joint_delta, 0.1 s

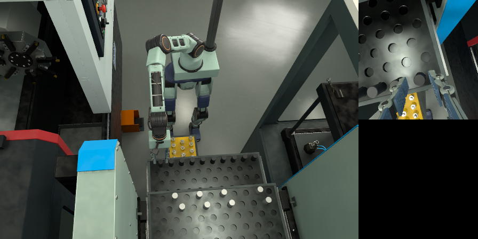R joints 53 47 52 72 -36 62 0, 638 -245 352, 26 -1 -97, -5 -100 0, 44. Torso joints 458. Base. Camera 1144 -276 1723, -46 10 -88, 13 99 4

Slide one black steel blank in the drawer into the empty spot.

R504473509490520530492540 B500500500
